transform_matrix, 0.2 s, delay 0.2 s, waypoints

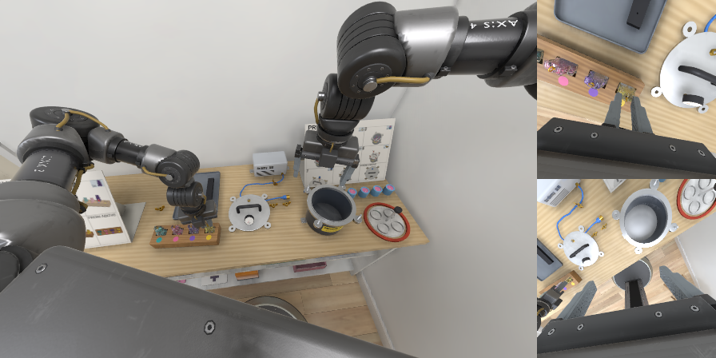R 456 -34 1134, 0 0 -100, 0 -100 0, 110. L 357 315 876, 5 1 -100, 47 -88 1, 17. Base. Camera 125 19 1489, 62 16 -77, 25 -97 0
right matrix: 1.000 0.000 0.000 0.456 0.000 -1.000 0.000 -0.034 0.000 0.000 -1.000 1.134; gripper: 0.110
left matrix: 0.881 0.470 0.052 0.357 0.470 -0.882 0.015 0.315 0.053 0.011 -0.999 0.876; gripper: 0.017
base: 0.000 0.000 0.000

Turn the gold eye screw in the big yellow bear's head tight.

right matrix: 1.000 0.000 0.000 0.456 0.000 -1.000 0.000 -0.034 0.000 0.000 -1.000 1.135
left matrix: 0.515 0.856 0.052 0.357 0.857 -0.516 0.012 0.315 0.037 0.039 -0.999 0.875
